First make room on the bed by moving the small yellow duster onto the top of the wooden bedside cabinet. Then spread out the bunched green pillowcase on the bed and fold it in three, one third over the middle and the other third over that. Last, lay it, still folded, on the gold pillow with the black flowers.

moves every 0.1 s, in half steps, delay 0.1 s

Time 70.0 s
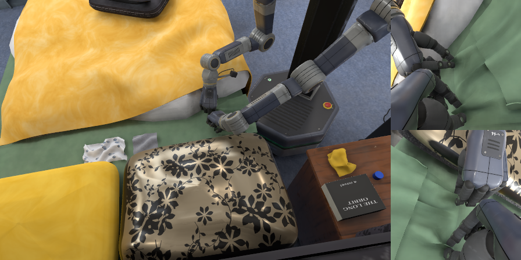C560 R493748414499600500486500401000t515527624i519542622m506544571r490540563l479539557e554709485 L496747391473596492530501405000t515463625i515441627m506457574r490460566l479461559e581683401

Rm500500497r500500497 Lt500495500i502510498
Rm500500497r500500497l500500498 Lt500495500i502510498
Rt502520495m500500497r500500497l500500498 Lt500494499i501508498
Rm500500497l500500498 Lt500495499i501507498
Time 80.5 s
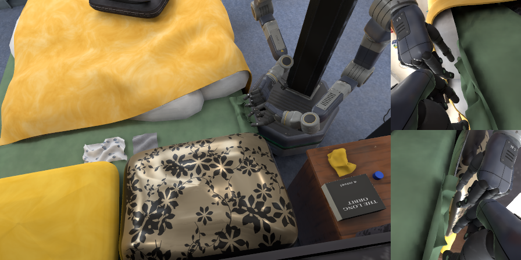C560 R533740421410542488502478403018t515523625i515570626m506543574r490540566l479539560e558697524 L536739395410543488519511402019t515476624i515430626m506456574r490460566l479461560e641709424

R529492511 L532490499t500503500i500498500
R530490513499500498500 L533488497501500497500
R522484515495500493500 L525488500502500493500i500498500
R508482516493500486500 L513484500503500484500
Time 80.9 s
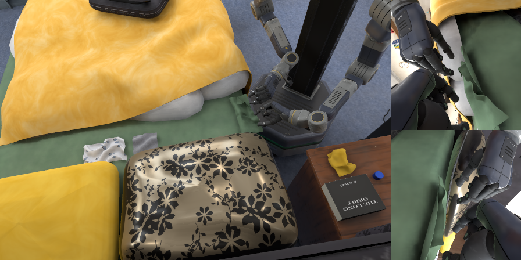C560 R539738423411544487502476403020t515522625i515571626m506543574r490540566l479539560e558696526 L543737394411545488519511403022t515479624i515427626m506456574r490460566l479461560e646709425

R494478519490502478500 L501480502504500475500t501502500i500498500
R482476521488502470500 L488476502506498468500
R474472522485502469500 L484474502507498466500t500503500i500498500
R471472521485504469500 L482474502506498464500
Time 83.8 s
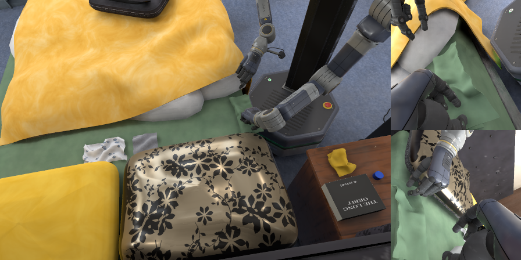C560 R527725434449582473477457413020t515522625i515571626m506543574r490540566l479539560e555674547 L534746391487599496529500404009t516471624i516436625m506456574r490460565l478461559e605703411

Lr500500501
Lt500501500
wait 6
L503502501
L500502500
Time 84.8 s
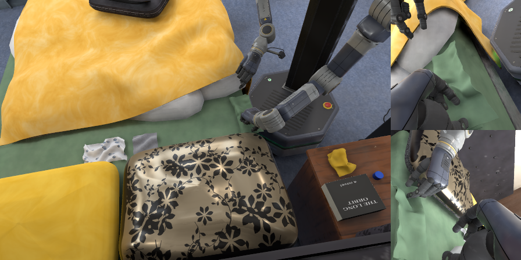C560 R527725434449582473477457413020t515522625i515571626m506543574r490540566l479539560e555674547 L534747391487599496529500404013t515473625i515434626m506456574r490460566l478461560e605703411

L496502499
L493502498
L489502500
L483502500
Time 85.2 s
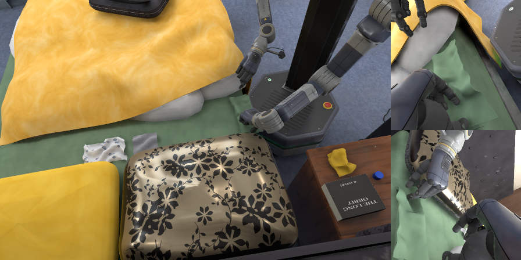C560 R527725434449582473477457413020t515522625i515571626m506543574r490540566l479539560e555674547 L532747391487599496529500404013t515473625i515434626m506456574r490460566l478461560e603702411

L480502498
L482502498
L487500498t499500500
L490500497
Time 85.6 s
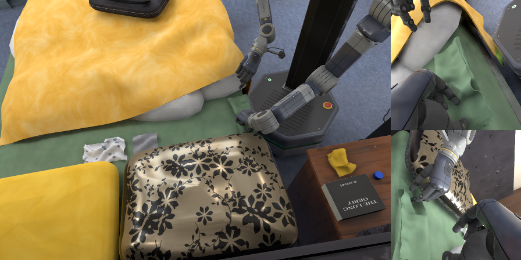C560 R527725434449582473477457413020t515522625i515571626m506543574r490540566l479539560e555674547 L529747391487599496529500404012t516473624i515434626m506456574r490460566l478461560e601701410

hold
L500500500t499500500
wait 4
Lt498501500i499499500
Li499499499
hold
L501494502
L501488502t500505500i500495501
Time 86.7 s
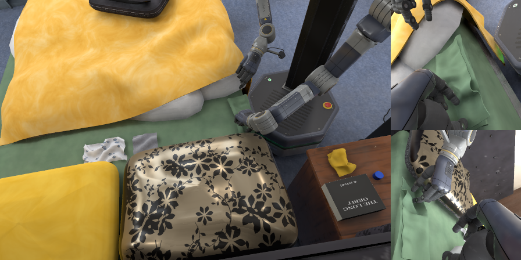C560 R527725434449582473477457413020t515522625i515571626m506543574r490540566l479539560e555674547 L528747390487599496529500404013t514473624i515434625m506456574r490460566l478461560e600700409

L501476502501500497500t500507500i500494501
L503464503502500495500t501504500i500497500
L504458505503502490500t501507500i500493500
L503460508504502486500
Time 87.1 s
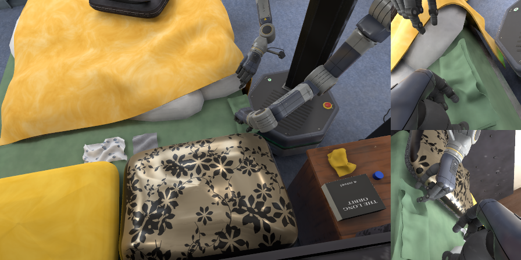C560 R527725434449582473477457413020t515522625i515571626m506543574r490540566l479539560e555674547 L528743391488599497529500404021t514478624i515429625m506457574r490460566l478461560e599699409

L503468508505502483500
L505476507504502486500
L503486503
L503496501501500497500
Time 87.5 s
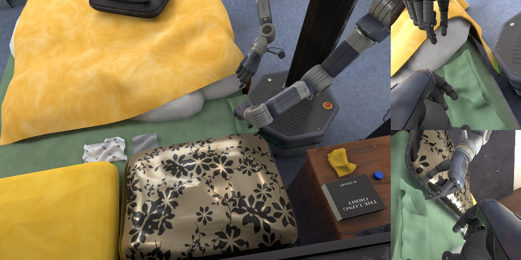C560 R527725434449582473477457413020t515522625i515571626m506543574r490540566l479539560e555674547 L529735392500600500527500404029t515484624i515423625m506457574r490460566l478461560e594696407

hold
hold
hold
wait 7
R499504498503498497500 L501500502501500502500
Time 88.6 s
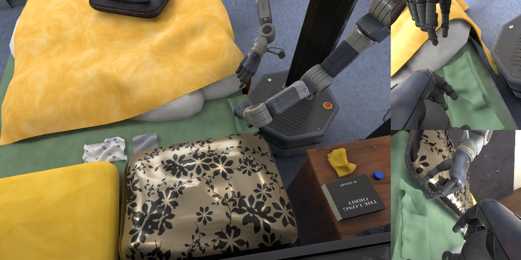C560 R527725434449582473477457413020t515522625i515571626m506543574r490540566l479539560e555674547 L529735392500600500527500404029t515484624i515423625m506457574r490460566l478461560e594696407

R497510492507496491500t500497500i500503500 L501502502
R495516487512492485500 L500504500499500504500
R494520483515488482500 L502506499498500507500
R493524479518488479500 L503508501
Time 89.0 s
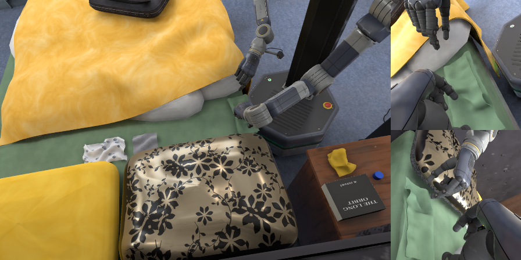C560 R526728433455586476477463410023t515520625i515574626m506543574r490540566l479539560e553676546 L529736392498600500527500404029t515484624i515423625m506457574r490460566l478461560e594696407

R492528477521488476500t500498500i499502500 L501508502500500506500t500499500i500501500
R494530477521486476500 L498508501500500506500
R494530477521486476500i500502500 L500508500498500507500
R495530479519488476500 L503510501498500507500
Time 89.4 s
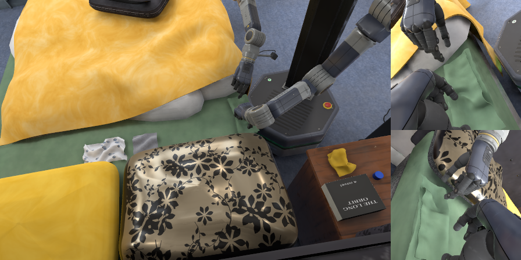C560 R525734428473595486482481404026t515518625i515576626m506543574r490540566l479539560e534683538 L528738393494600500527501404028t515483624i515423625m506457574r490460566l478461560e596698408

R498530482516490479500 L503512501
R498530488512492485500 L500516500499500504500
R499530492507496491500 L500522500
R501530496 L503528501
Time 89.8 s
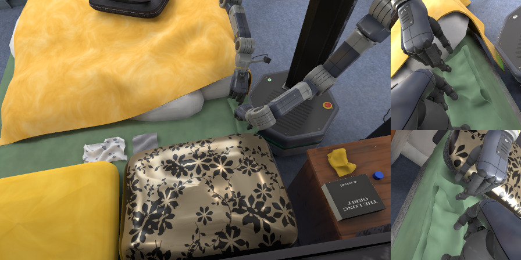C560 R524742424489599497489496401027t515518625i515577626m506543574r490540566l479539560e520686528 L528741393490599499527501404028t515483624i515424626m506457574r490460566l478461560e598699409

R502526499e498502494 L503528501
R503520501e497500497 L502520499
R501514502e499502498 L500512500
R500508500e502502499
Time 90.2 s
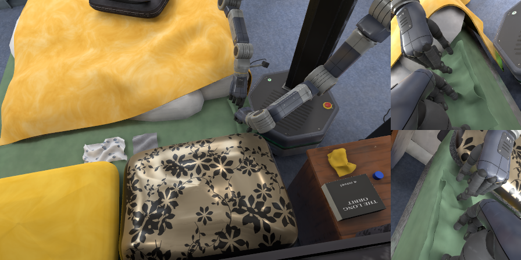C560 R524747424490599498489497401027t514517625i515577626m506543574r490540566l479539560e520686528 L528747393490599499527501404028t515483624i515424626m506457574r490460566l478461560e599699409

Re502500499
Rt501500500
hold
hold
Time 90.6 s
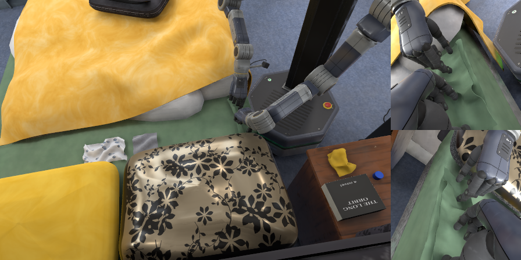C560 R524747424490599499489497401028t514517624i515577626m506543574r490540566l479539560e520686527 L528747393490599498527501404028t515483624i515424626m506457574r490460566l478461560e599699409

Rt502500500
hold
hold
Rt502500500
hold
Rt503501500
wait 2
L502502499
R501504502 L502504499t501499500
R501502497 L501504504
R503504490 L500504511
R505504483 L498504518
R506502481 L499504522
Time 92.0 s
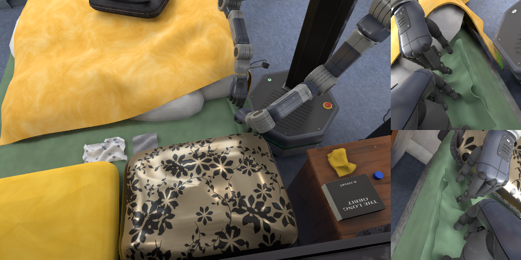C560 R525747423490599499489497401030t514514624i515577626m506543574r490540566l479539560e520688525 L528747394490599498527501404030t515485624i515424625m506457574r490460566l478461560e599700410

R505504483t504505501 L500504517
R505502490 Lt501496500
R503502497t504507500 Lt501495500
Rt502506499i500496499 L501504504
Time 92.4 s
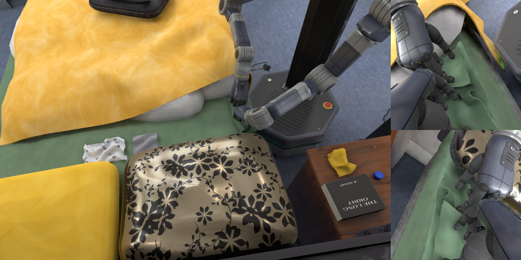C560 R525747420489599499489498401031t514513625i515576626m506543574r490540566l479539560e521690524 L527747396490599498527501404030t515485625i515425625m506457574r490460566l478461560e599700410

Rt502509499i501492499m500500497r500500498l500500498 Lt501494500i500498500
Rt501508499r500500497l500500497
Rt501506500i500497500m500500497r500500497 Lt501494499
Rm500500497r500500497l500501498 Lt501494499
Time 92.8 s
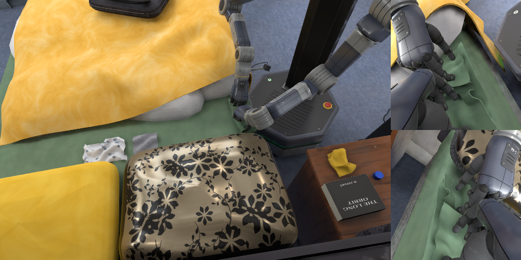C560 R525747420490599499489497401024t514517624i516568625m506543571r490540563l479539557e521690523 L527747396490599498527501404029t515484625i515423625m506457574r490460566l478461560e599700411

Rr500501498
Rm500501500r500501500
Rm500500501l500500501
Rt501504500i500501500m500500502r500500502
Rt501503500m500500502 Lt501498500
Rl501500501
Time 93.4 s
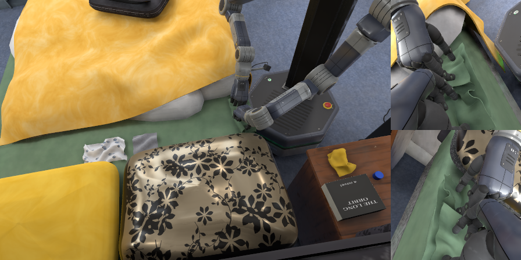C560 R525747420490599499489497401024t514517625i516569625m507544572r490541564l479540558e521690523 L527747396490599498527501404026t515481624i515424625m506457574r490460566l478461560e599700411

Rm500500502r500500501
Lt501499500
hold
Rt502505499i500499500r500500501l500499501 Lt501495500i500505500
R500504500t502512498i501492498m500500499r500500499l500499500 L503506501t500496500
Rt503520496i502485496m500500497r500500497l500500498 Li500505500
Rt502523495i502482495 Lt500495500i500505500
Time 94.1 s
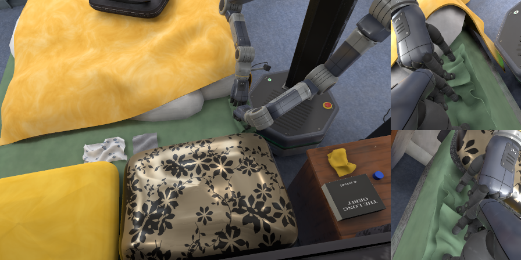C560 R525747420490599499489497401011t515525623i517561623m507543571r490541563l479539557e521690524 L527747396490599498527501404024t515481624i515428626m506457574r490460566l478461560e599700410

Rt502518496i502487496m500500497r500500497l501501497 L503508501i500506500
R500502500t501511497i501491497m500500497r500500497 Li500506500
R500504500t501510497i501492498m500500497l500501498 Lt501500500i500506500
Rt501511497i501491498m500500497r499500497l500500498 Li500507500
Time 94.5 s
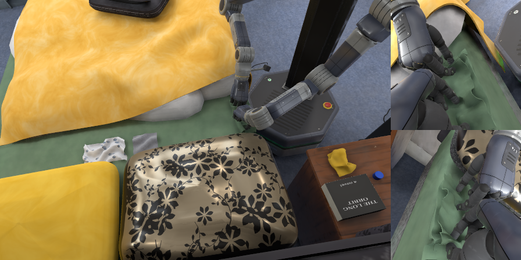C560 R525748420490599498489497401000t516536622i517553622m507543567r491541560l479540554e521690524 L527747396490599498527501404021t515481624i515433626m506457574r490460566l478461560e600700410

Rt501513497i501490497m500500497l500500498 L503506501i501507500
R500506500t501514496i502489496m500500497r500501498l500501498 Lt500499500i501509499
Rt501515495i502487495m500501498 L502508499i501509499
Rt501516495l500501499 Li501508499
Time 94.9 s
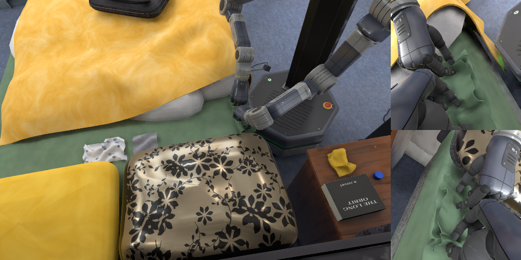C560 R525748420490599498489497401000t516536622i517552623m507544564r490541557l479541552e521690524 L527747397489599498527501404018t515482624i515440626m506457574r490460566l478461560e599700410

R499506503m500501499r499501499 Li501507500
R499506503t502517494i503486494 Li501507499
Rr500501499 Li501509498
Ri502485494r500501499 Lt500496499i501506498
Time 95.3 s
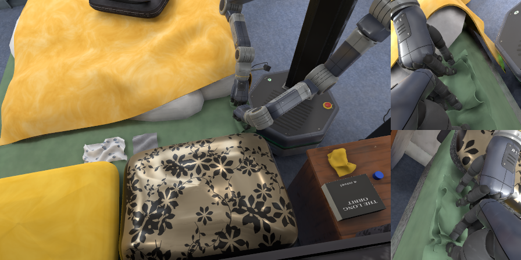C560 R525748420490599498489497401000t516536623i521552623m507545563r490542556l478542551e521690524 L527747397489599499527501404016t515482625i516445626m506457574r490460566l478461560e599700410

L504506499t501487498i502512496m500500499r500500498l501500498
R501506502t501517494 Lt501479496i503519492m500500497r500500497
Ri499485493 L502506499t502477495i504521490r500500497l501500497
Rt502518494 Lt502483495i502517492m500500497r500500497
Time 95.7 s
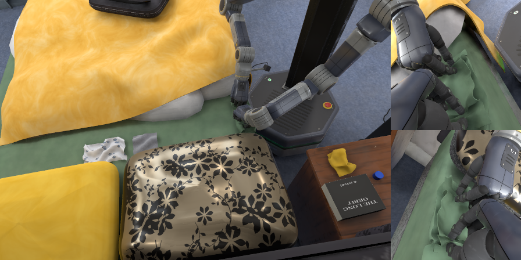C560 R525747419490599498489497401000t515537623i521552624m507545563r490543556l478542551e521690524 L527748397490599499527502404000t515470623i519455623m506457571r490460564l479461558e599700411

Ri498484493 Lt502485496m500500497r500500497l501500497
Ri496485493 Li502517492m500500497r500500497
Rt502517494 Lt502481494i503518490m500500497r500500497l500500498
Rt504518493i500483492 Lt503480494m500500497r500500497l500500498
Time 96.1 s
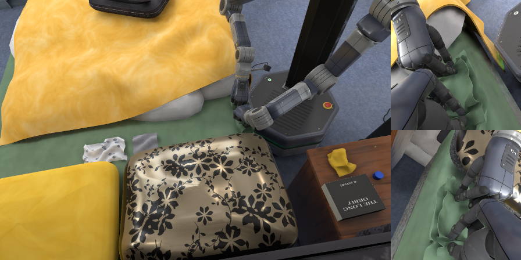C560 R526748419490599498489496401000t511538623i517552624m507545563r490543556l478542551e521690524 L527748397490599499527502404000t514470623i518456623m506457568r490460561l479461555e599700411

Lm500500497l500500498
R497502503 Lm500500497r500499498l500499498
R497498503i503482492 L502500499
R499492503 L502492499m500499498l500499499
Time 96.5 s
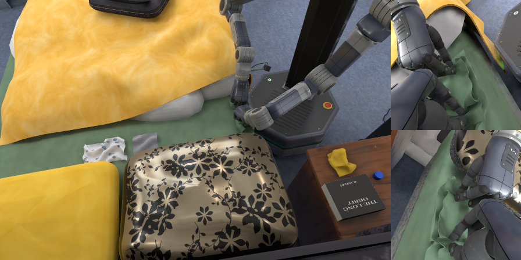C560 R525747420490599498489497401000t511538623i517552624m507545563r490543556l478542551e521690524 L527747397490599499527502404000t514469623i518455624m507456564r491459557l479460552e600700411

R501480502 L502480499r499499499l500499499
R503468501t506519493 L502470499m500499499
R503466501 L502466499r499499499l500499499
R502468499 L500468500r500498499
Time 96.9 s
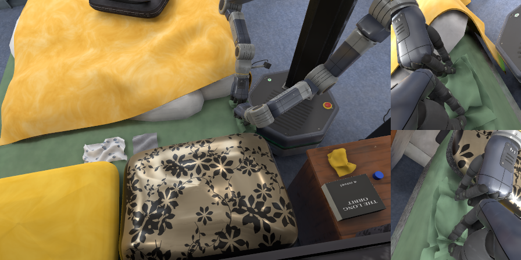C560 R525742420490599498489497401000t511538623i518551625m507545563r490543556l478542551e521689524 L527742397490599499527501404000t514469623i518455624m506455563r490459556l478459551e599700411

R502476499 L500476500
R500484500 L502484499
hold
Ri503482491
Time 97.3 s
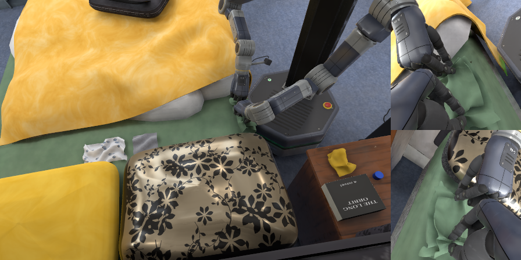C560 R525738420490599498489497401000t511538623i518551625m507545563r490543556l478542551e520689524 L527738397490599499527501404000t514469623i518455624m506455563r490457556l478458551e599699410

hold
hold
hold
L501498502
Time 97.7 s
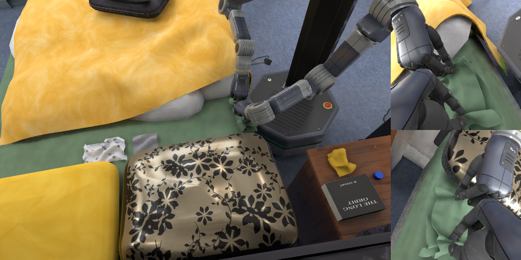C560 R525738420490599498489497401000t511538623i517551624m507545563r490543556l478542551e520689524 L527738396490599499527501404000t514469623i518455624m506455563r490457556l478458551e599699410

hold
hold
hold
hold
hold
R503498501
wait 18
R502492499 L502492499
R500484500 L502484499
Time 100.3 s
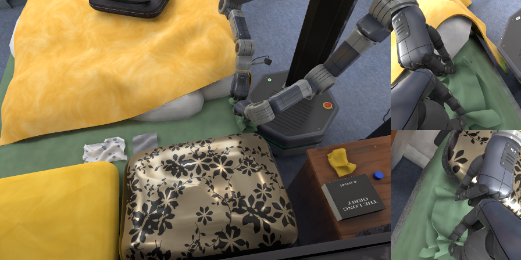C560 R525738420490599498489497401000t511538623i517551624m507545563r490543556l478542551e520689524 L527738397490599499527501404000t514469623i518455624m506455563r490457556l478458551e598699410

R500472500500498500500e486496496 L502472499
R498462501e483496493 L504462499
R498460501e491500493 L504458499
R499460503503500501500e495502491 L504460499
